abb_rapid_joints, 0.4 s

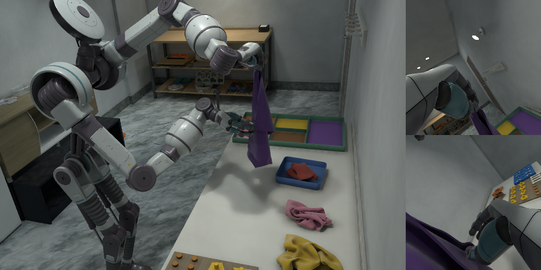R joints 49 3 -47 100 -50 -98 143, 784 4 311, 97 3 -26, 3 -100 0, 27, tips 22 34 154, 30 81 154, 6 82 155. L joints 139 -2 -128 74 71 -115 120, 813 46 569, 26 61 -75, -28 -70 -66, 0, tips 24 -57 151, 30 -67 153, 6 -64 155. Torso joints 531. Base. Camera 917 -1452 1024, -21 87 -45, 98 20 -7
T_ROB_R: MoveAbsJ [49.4,3.1,-46.9,99.8,-50.4,-98.1,142.7], vmax, fine, tool0;
T_ROB_R: g_MoveTo 26.6;
T_ROB_R: Set_thumb [21.8,34.3,153.5];
T_ROB_R: Set_index [29.8,81.0,154.5];
T_ROB_R: Set_middle [5.8,81.7,154.5];
T_ROB_L: MoveAbsJ [139.0,-1.6,-127.9,74.5,70.8,-115.3,120.1], vmax, fine, tool0;
T_ROB_L: g_MoveTo 0.0;
T_ROB_L: Set_thumb [23.9,-57.4,151.3];
T_ROB_L: Set_index [29.8,-67.0,152.6];
T_ROB_L: Set_middle [6.2,-64.4,155.3];
Set_torso [530.7];
Set_base [0.0,0.0,0.0];

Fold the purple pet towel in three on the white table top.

T_ROB_R: MoveAbsJ [49.4,3.1,-47.0,99.8,-50.4,-98.1,142.7], vmax, fine, tool0;
T_ROB_R: g_MoveTo 26.9;
T_ROB_R: Set_thumb [21.7,34.5,153.5];
T_ROB_R: Set_index [29.9,81.7,154.5];
T_ROB_R: Set_middle [5.7,82.2,154.6];
T_ROB_L: Set_thumb [25.2,-81.3,139.8];
T_ROB_L: Set_index [29.6,-53.6,146.5];
T_ROB_L: Set_middle [6.9,-52.8,149.1];
